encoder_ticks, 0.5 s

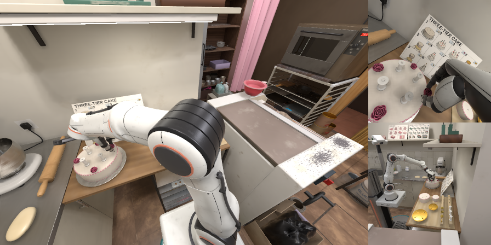R joints -42 12 104 -50 48 53, 561 361 1051, 0 0 -100, 100 2 0, 11, tips 22 44 177, 22 88 178, 9 64 88, -15 60 79, -31 59 72. Torso joints 525. Base. Camera 20 128 1599, 70 -26 -66, -35 -94 0
1565,2181,3230,1482,2592,2646,11,22,44,177,22,88,178,9,64,88,-15,60,79,-31,59,72,525,0,0,2048

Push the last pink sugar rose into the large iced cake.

1566,2186,3237,1477,2580,2659,0,23,51,175,23,81,176,9,64,88,-14,60,79,-30,59,73,525,0,0,2048
